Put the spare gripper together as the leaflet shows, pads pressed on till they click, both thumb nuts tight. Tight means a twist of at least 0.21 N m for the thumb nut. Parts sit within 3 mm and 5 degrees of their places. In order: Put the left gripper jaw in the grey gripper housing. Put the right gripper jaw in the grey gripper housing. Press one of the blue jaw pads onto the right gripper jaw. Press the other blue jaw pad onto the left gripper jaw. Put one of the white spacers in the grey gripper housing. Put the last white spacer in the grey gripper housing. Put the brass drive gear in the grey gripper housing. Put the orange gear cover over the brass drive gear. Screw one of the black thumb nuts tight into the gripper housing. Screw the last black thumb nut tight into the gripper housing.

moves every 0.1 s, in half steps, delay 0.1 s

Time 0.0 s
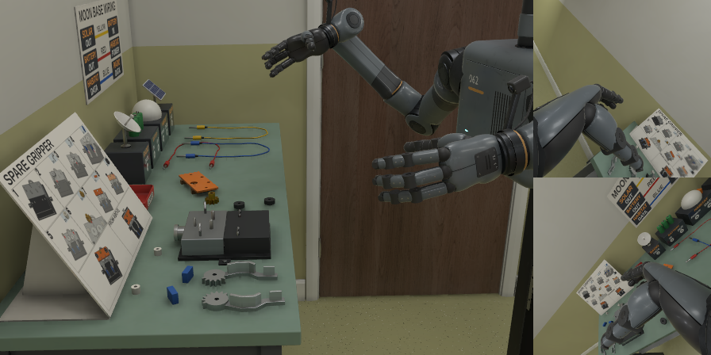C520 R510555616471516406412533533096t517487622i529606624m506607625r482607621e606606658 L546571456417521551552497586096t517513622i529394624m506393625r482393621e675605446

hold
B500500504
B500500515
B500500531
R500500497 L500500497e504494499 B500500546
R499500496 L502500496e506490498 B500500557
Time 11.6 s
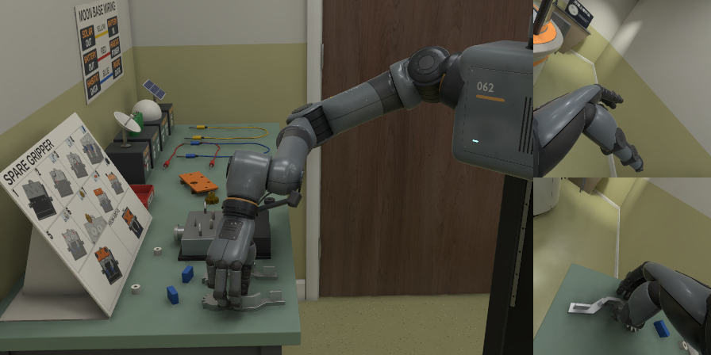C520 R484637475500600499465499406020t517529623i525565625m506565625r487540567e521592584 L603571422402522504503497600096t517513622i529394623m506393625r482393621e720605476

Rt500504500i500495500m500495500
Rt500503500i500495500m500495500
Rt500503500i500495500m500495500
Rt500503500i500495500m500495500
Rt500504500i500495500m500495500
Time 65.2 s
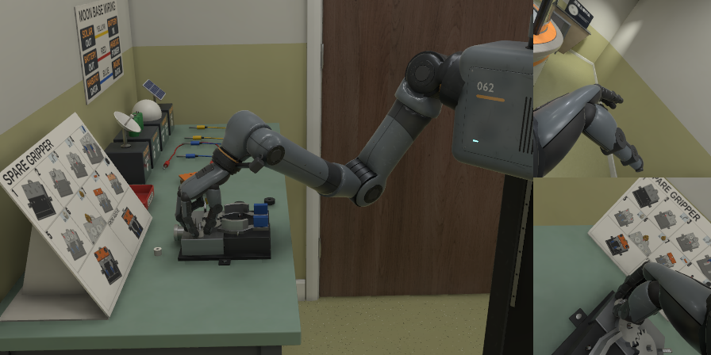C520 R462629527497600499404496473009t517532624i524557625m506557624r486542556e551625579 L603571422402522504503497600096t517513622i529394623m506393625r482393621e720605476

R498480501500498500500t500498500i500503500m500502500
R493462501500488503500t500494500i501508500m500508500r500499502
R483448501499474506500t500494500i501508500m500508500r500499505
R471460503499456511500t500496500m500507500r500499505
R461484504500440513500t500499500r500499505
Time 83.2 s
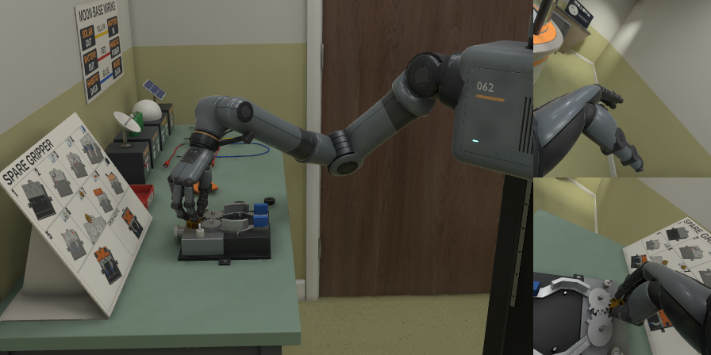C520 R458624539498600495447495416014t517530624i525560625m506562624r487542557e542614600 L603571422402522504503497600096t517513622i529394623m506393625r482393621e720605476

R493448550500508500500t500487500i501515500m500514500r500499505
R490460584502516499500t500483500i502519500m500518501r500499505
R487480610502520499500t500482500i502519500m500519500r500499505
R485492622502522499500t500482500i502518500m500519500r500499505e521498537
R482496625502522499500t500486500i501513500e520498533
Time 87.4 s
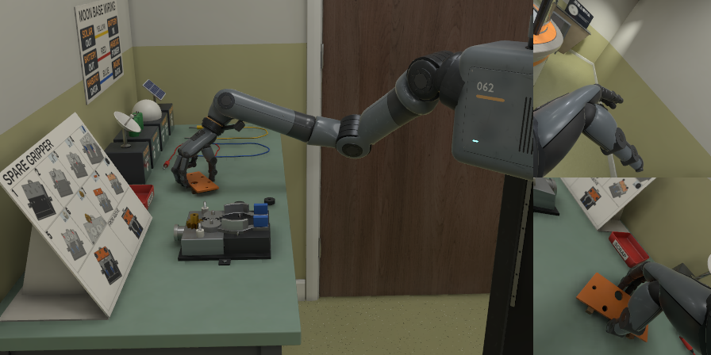C520 R448640627500600499411500455059t516505624i527580625m506581625r487540566e552609621 L603571422402522504503497600096t517513622i529394623m506393625r482393621e720605476

Rt501522499i499491499m500490498
R500490500i499490499r500500497
R502474499t501522498i499488499m500489498r500500497
R503456479498502501500
R509442445498508501500t502521498r500500497
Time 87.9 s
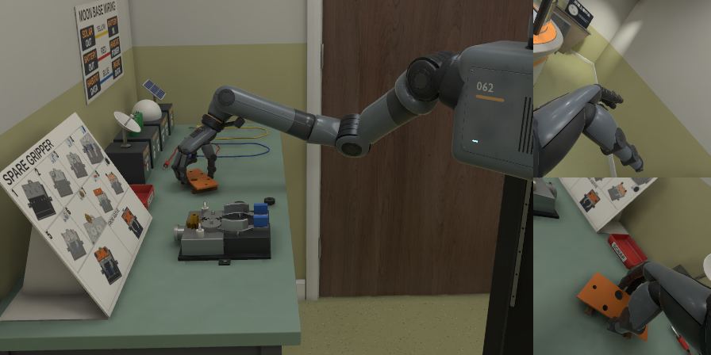C520 R448636627500600499411499455055t516508624i526579625m506579624r487540562e552609621 L603571422402522504503497600096t517513622i529394623m506393625r482393621e720605476

R513442416500514500500
R516454398502516499500i499489498r500501497
R517468389500516500500
R517472387500516500500
R517474387499516498500r500501498
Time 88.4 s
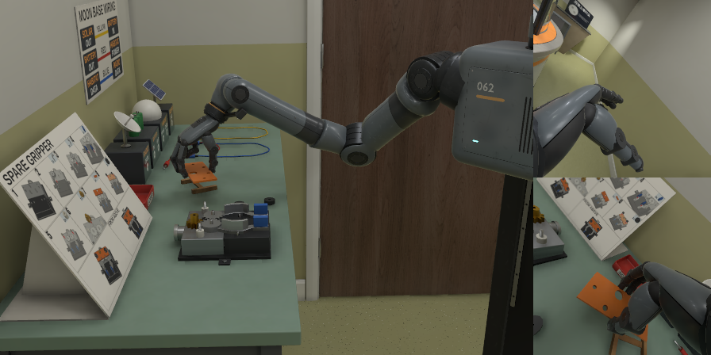C520 R451624602499600499406499467055t516508624i526579625m506579625r487541558e554614617 L603571422402522504503497600096t517513622i529394623m506393625r482393621e720605476

R519476388499518498500
R519480388500518500500
R517484387500516500500
R517488387499516498500
R517494387499516498500
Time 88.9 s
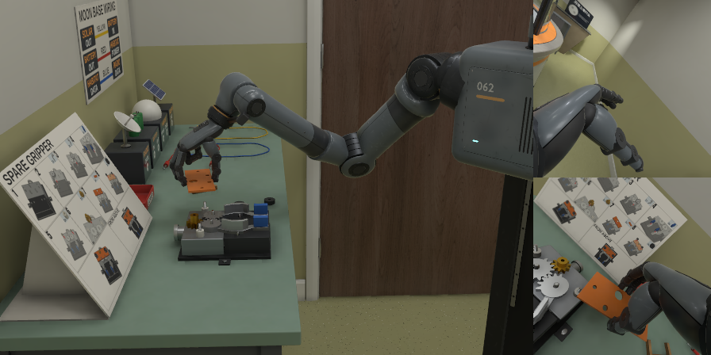C520 R456618569500600499401500485055t516508624i526579625m506579625r487542556e550618605 L603571422402522504503497600096t517513622i529394623m506393625r482393621e720605476

R519498388500516500500
R517500392500516500500
R514508410500514500500
R510522437500510500500
R506524464
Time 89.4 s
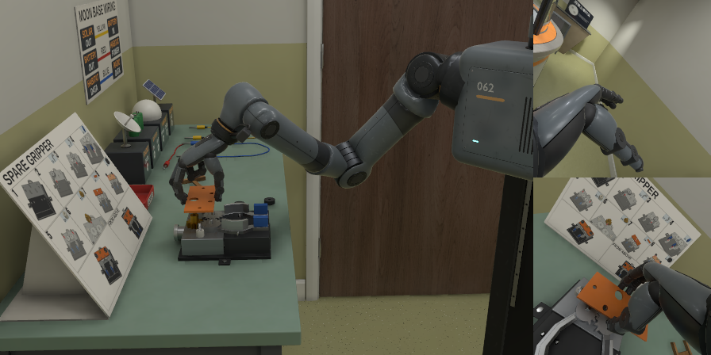C520 R460619544500600499400500497055t516508624i526579625m506579625r487542556e545619593 L603571422402522504503497600096t517513622i529394623m506393625r482393621e720605476

R503512487
R502502499497500500500
hold
hold
R498504501503500500500
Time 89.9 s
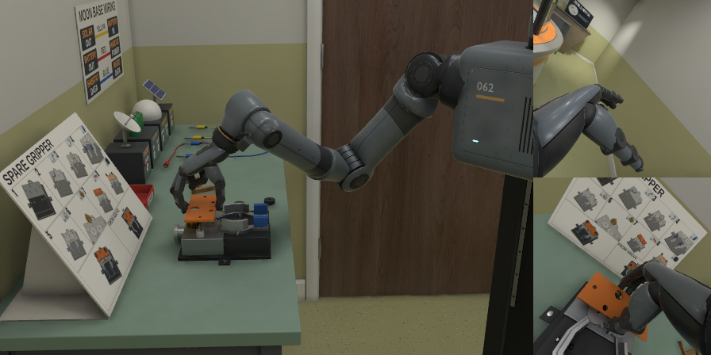C520 R461622541500600498400500499055t516508624i526579625m506579625r487542556e546620591 L603571422402522504503497600096t517513622i529394623m506393625r482393621e720605476

R498508501504502502500
R498508501504502502500
R498506501
R500504500
R502506499
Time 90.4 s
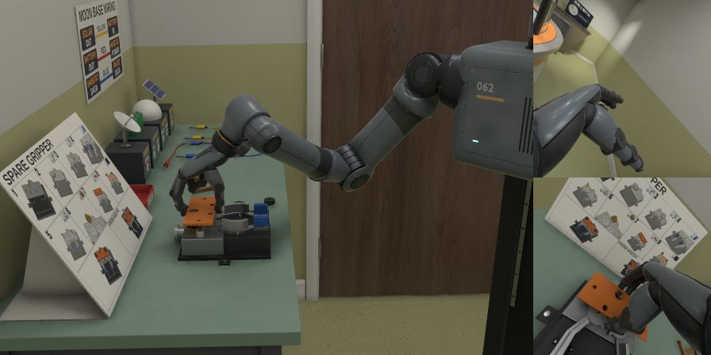C520 R460624542499600501400499500055t516508624i526579625m506579625r487542556e546620591 L603571422402522504503497600096t517513622i529394623m506393625r482393621e720605476

R500506500
R500506500
hold
hold
hold
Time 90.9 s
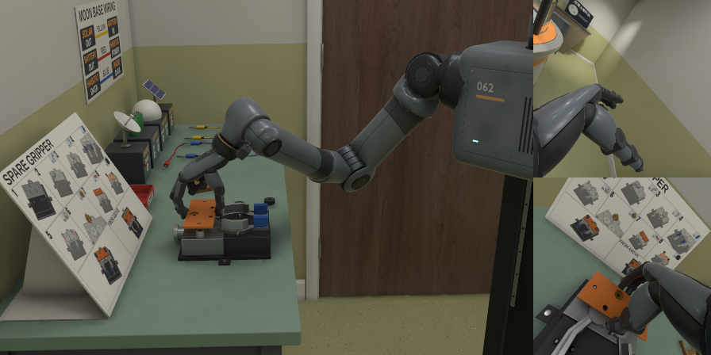C520 R460625541499600501400499500055t516508624i526579625m506579625r487542556e546621591 L603571422402522504503497600096t517513622i529394623m506393625r482393621e720605476

R501502502
R501506502500498500500
R501508502
R500508500
R500506500
hold
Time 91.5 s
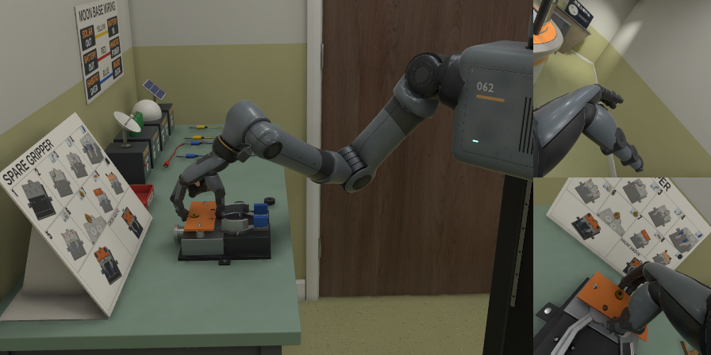C520 R460627542499600501400499499055t516508624i526579625m506579625r487542556e547621592 L603571422402522504503497600096t517513622i529394623m506393625r482393621e720605476

R500502500
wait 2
Rt501511499i500495499m500495499
R500500500t501500500i500499500m500499500
R500498500t500499500i500501500m500501500
R500494500t500499500i500502500m500502500
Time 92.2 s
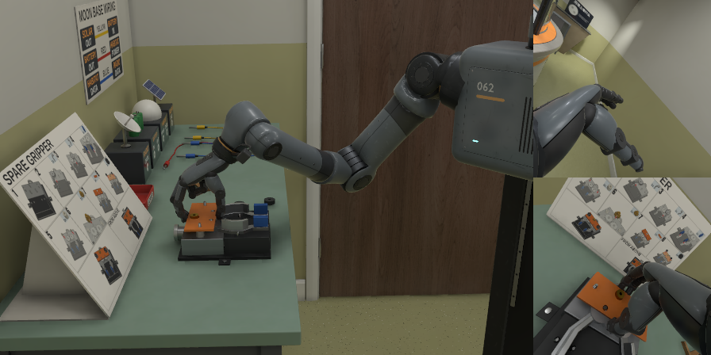C520 R460627542500600501400500499057t517506624i527580625m506580625r487542556e547621592 L603571422402522504503497600096t517513622i529394623m506393625r482393621e720605476

R500486500t500499500i500502500m500503500
R503478503t500498500i500503500m500503500
R512464514498494510500t500494500i501510500m500510500r500499504
R526454531495486522500t500496500r500498506
R545466557494478536500t500499500r500499508
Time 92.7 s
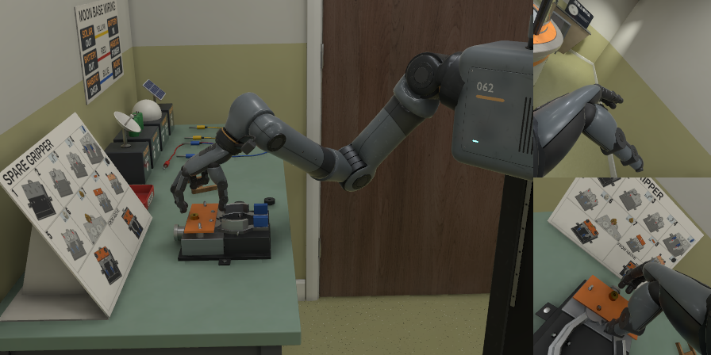C520 R462621543494600500400494496068t516502624i527587625m506587625r487541558e547621593 L603571421402522504503496600096t517513622i529394623m506393625r482393621e720605476

R558486576496470545500
R566500588502464540500r500500504
R565508594510462528500
R564516592516464513500
R561522592518466500500r500500501
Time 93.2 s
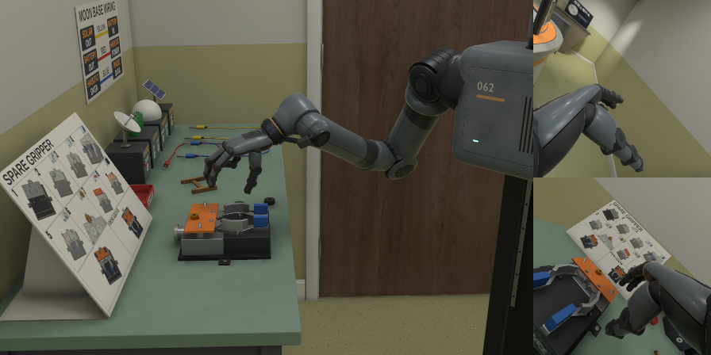C520 R478619568463593496414465463072t517502624i528591625m506591625r487540566e585621623 L603571422402521504503497600096t517513622i529394623m506393625r482393621e720605476

R559524592518464485500
R557524590518464472500
R552524584511466460500
R544524575506468454500
R529532554500476463500
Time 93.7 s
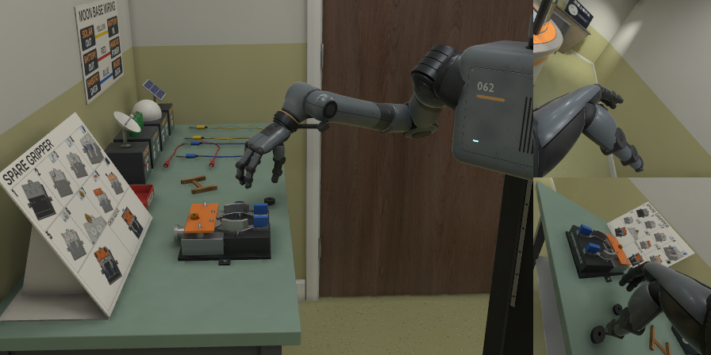C520 R493625589485599500424488436072t517503624i528591625m506591625r487540567e596603640 L604571422402521504503497600096t517513622i529394623m506393625r482393621e720605476

R516538531499486477500
R507528515501496489500
hold
hold
R500500500
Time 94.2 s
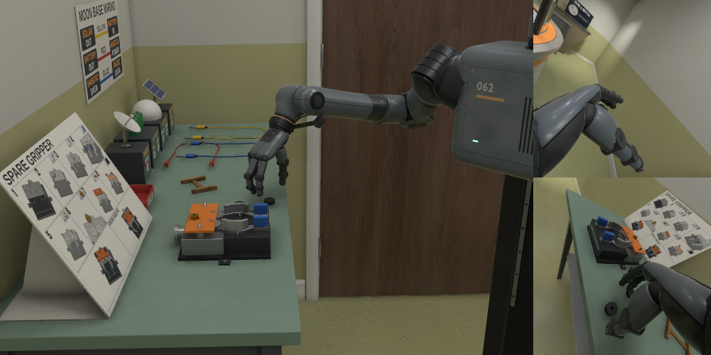C520 R497631595499600499429499429072t517503624i528591625m506591625r487540567e595598644 L603571422402521504503497600096t517513622i529394623m506393625r482393621e720605476

R500502500t500503500i500497500m500497500
R500508500t500508500i499491500m500492500
R498514501t500512500i499488500m500488500
R498522501t500511500i499488500m500488500
R498526501t500509500i500495500m500495500
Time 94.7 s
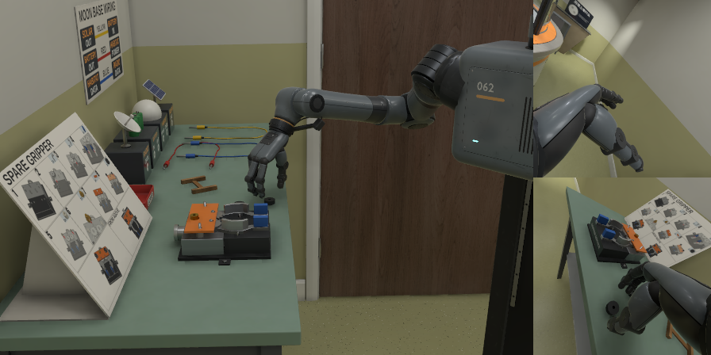C520 R496633595499600499429499429054t517511624i527581625m506582625r487540567e595598643 L603571422402521504503497600096t517513622i529394623m506393625r482393621e720605476

R498528501t500503500i500496500m500495500
R498528501t500502500
R500524500t501500500m500498500
R501516502502500499500t501507499i500495500m500496499r500500499
R500508500t500501500i500499500m500499500r500500501
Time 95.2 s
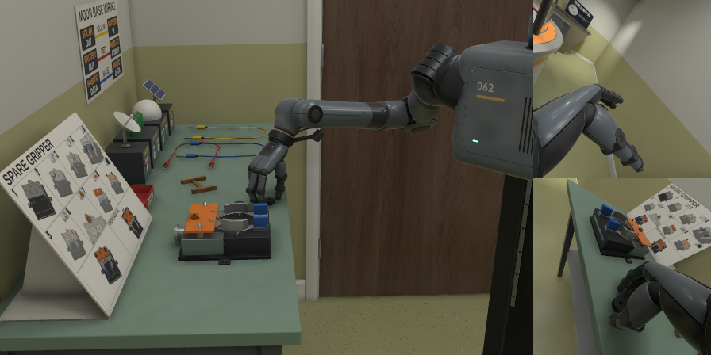C520 R496641595500600500429499429041t517518624i526575625m506575625r487540566e596600642 L603571422402522504503497600096t517513622i529394623m506393625r482393621e720605476

R500504500t500508499i500496499m500496499r500500499
Rt499498500i500501500m500501500r500500501
hold
Rt500501501i500499501m500498501
Rt500503500i500497500m500496500
Rt500504500i500496500
Rt500506500i500495500m500495500
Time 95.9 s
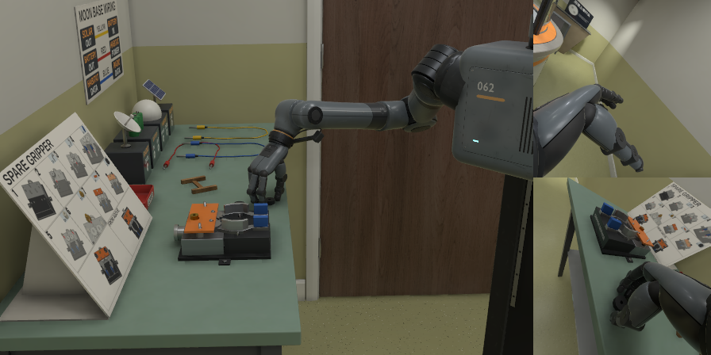C520 R496641595500600500429500429034t517521624i526572625m506571624r487540567e596600642 L604571422402521504503497600096t517513622i529394623m506393625r482393621e720605476

Ri500496500m500496500
Ri500496500m500496500
Rt500505500i500495500m500495500
Rt500506500i500495500m500495500
Ri500495500m500495500
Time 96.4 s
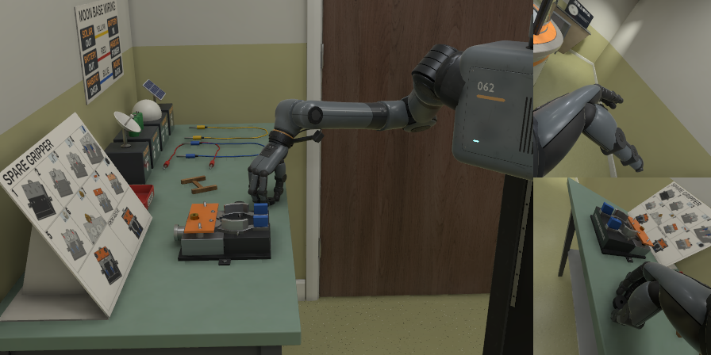C520 R496641595500600500429500429025t517524624i525565625m506565624r487540567e596600642 L604571422402521504503497600096t517513622i529394623m506393625r482393621e720605476

Rt500503499i500495500m500499500
Rt500505499i500499500
Rt501514497i500496499m500495498r500500498
Rt502524493i499492497m500490496r500500497
Rt503530490i499488495m500487494
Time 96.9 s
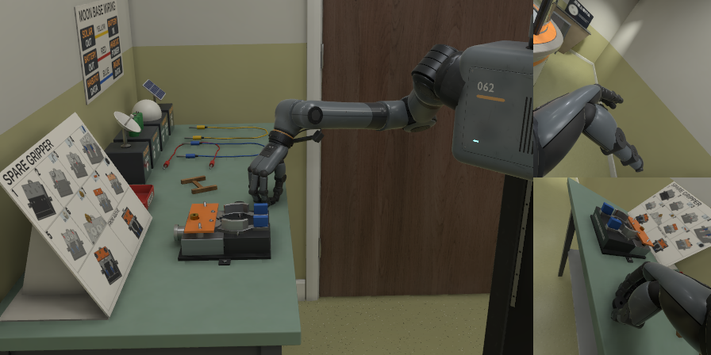C520 R496641595500600500429500429020t516526624i525562625m506563625r487540566e596600642 L604571422402521504503497600096t517513622i529394623m506393625r482393621e720605476

R500500500t503528490r500500497
R500486500i499487496m500486494r500500497
R497468497500498503500t503524493i499489497m500488495r500500497
R493446480501492520500t503519495i499491498m500490496r500500497
R488432463502484537500i499491497r500500497
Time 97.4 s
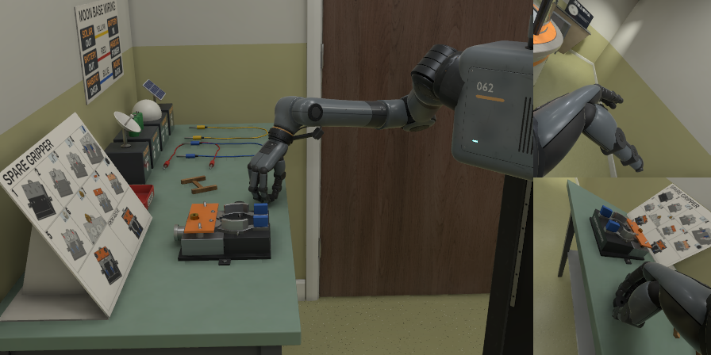C520 R496638595499600500430499429018t516528624i525562625m506563625r487540562e596599643 L603571422402522504503497600096t517513622i529394623m506393625r482393621e720605476

R482446447505480550500
R479466437506476557500t502522493i499489496m500489495r500501497
R473476427505472559500t503525492i499488496m500488495
R467476420504468554500t503527490i499487495m500486494
R461472413503466541500r500501499
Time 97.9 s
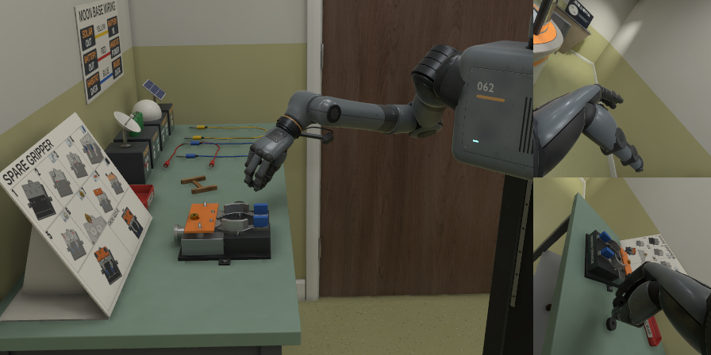C520 R488624578451587499455474415018t517528624i525562625m506563624r487541557e598605639 L603571422402522504503497600096t517513622i529394623m506393625r482393621e720605476

R457472408506464526500
R452476402509462514500r500501499
R449486402511462504500e370478491
R448492403514462486500e348460481
R449494407517464467500
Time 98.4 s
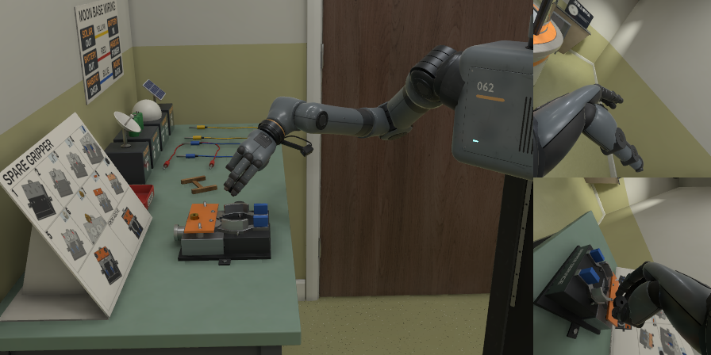C520 R476618555438578487488474404018t517528624i525562624m506563624r486542556e575603638 L603571422402522504503497600096t517513622i529394623m506393625r482393621e720605476

R452492418520468455500
R457492429522472448500
R461490444519476448500
R464490454519480451500
R474502462515484459500
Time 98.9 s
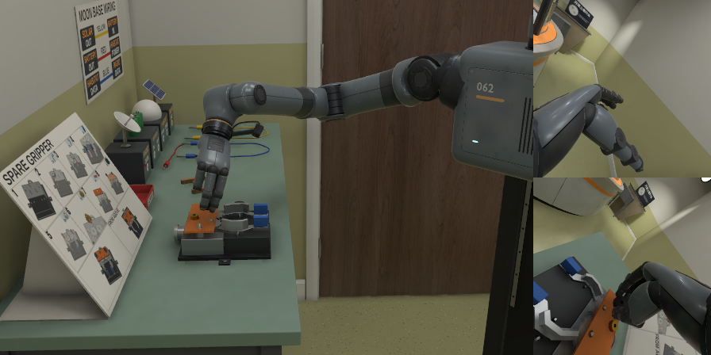C520 R465617532482598490512492401018t517528624i525562624m506563625r486543556e530585615 L603571422402522504503497600096t517513622i529394623m506393625r482393621e720605476

R482516469511488470500
R490518482506494482500
hold
R501500502t503526491i499488496
Rt502519495i499491497m500490496
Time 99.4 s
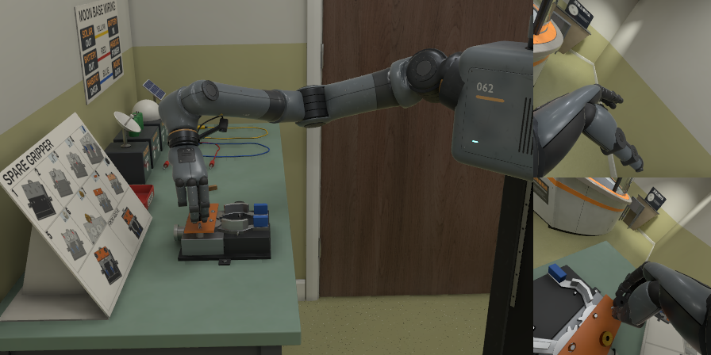C520 R462620526502600497518496402018t517528624i525562624m506563624r486543556e524585603 L603571422402522504503497600096t517513622i529394623m506393625r482393621e720605476

hold
R500504500
R500508503498500501500t502520494
R500508503
R501506502
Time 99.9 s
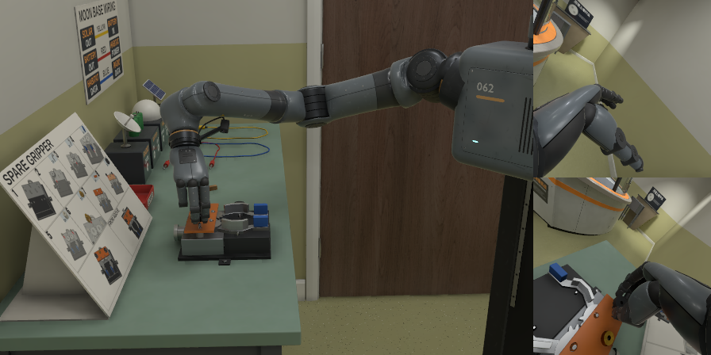C520 R462621527501600496518496402019t517527624i525562624m506563625r486543556e524586604 L603571422402522504503497600096t517513622i529394623m506393625r482393621e720605476

R500506500
R500506500
R500506500
R500506500
R500504500
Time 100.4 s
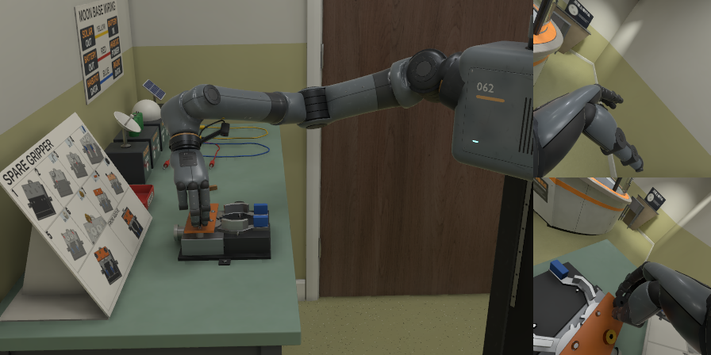C520 R462622527501600496518496402019t517527624i525562624m506563625r486543556e525586604 L603571422402522504503497600096t517513622i529394623m506393625r482393621e720605476

R502502499
hold
hold
R500502500
hold
